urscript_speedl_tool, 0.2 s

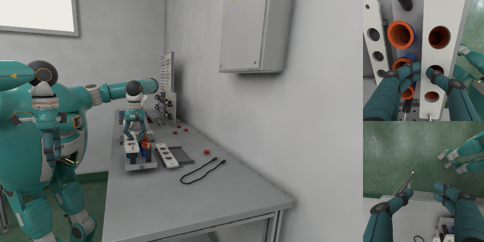R -370 234 519, -1 100 2, -48 -2 88, 40, tips 0 -29 146, 12 28 147, -12 28 147. L -209 284 855, -1 100 1, -95 0 -31, 5, tips 0 11 145, 12 -11 147, -12 -11 147. Base. Camera 390, 1 22 98, 100 -2 0

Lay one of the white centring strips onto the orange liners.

speedl(in_tool([0.000, 0.000, 0.000, 0.00, 0.00, 0.00]), a=5) # right
rq_move(173) # right
set_thumb([0.000, 0.000, 0.000]) # right
set_index([0.000, 0.000, 0.000]) # right
set_middle([0.000, 0.000, 0.000]) # right
speedl(in_tool([0.000, 0.000, 0.000, 0.01, 0.00, 0.04]), a=5) # left
rq_move(238) # left
set_thumb([0.000, 0.026, 0.006]) # left
set_index([0.000, -0.023, 0.004]) # left
set_middle([0.000, -0.023, 0.004]) # left
set_base([0.000, 0.000, 0.00])
